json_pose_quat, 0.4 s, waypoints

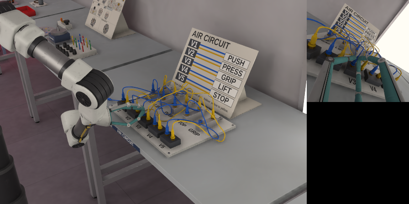R 377 -495 68, 77 -62 -13, -62 -78 4, 4, tips 0 -12 198, 5 4 198, -4 5 198. Base. Camera -893 -1239 902, 77 42 -48, 44 -90 -7
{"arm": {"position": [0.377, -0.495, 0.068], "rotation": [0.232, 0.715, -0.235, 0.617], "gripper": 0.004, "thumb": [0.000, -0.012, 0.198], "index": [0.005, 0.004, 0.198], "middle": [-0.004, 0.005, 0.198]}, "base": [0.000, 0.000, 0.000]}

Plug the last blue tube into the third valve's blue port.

{"arm": {"position": [0.378, -0.495, 0.071], "rotation": [0.232, 0.714, -0.235, 0.617], "gripper": 0.000, "thumb": [0.000, -0.007, 0.197], "index": [0.001, 0.000, 0.196], "middle": [0.000, 0.000, 0.196]}}
